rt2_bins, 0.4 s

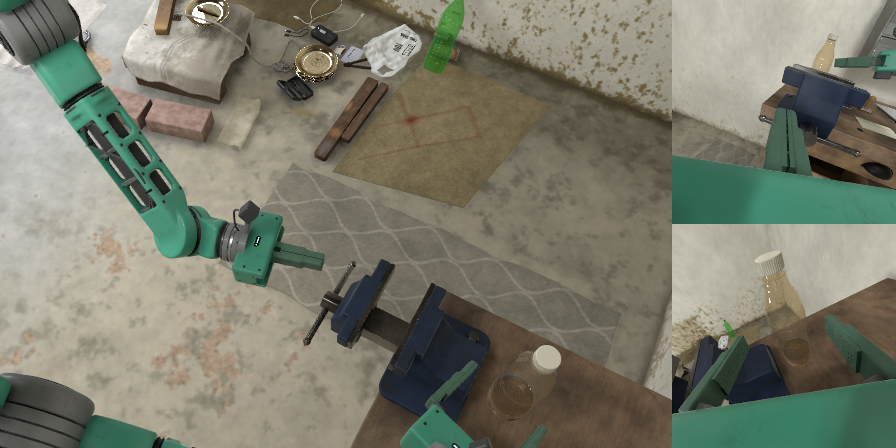R 604 -135 154, 64 70 -31, 74 -68 -1, 104. L 359 85 83, 99 -17 0, -17 -99 0, 0. Base. Camera 400 -355 986, -3 49 -87, 100 7 0

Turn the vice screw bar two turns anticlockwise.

0 156 159 114 128 128 128 0 148 119 127 128 128 128 255 128 128 128
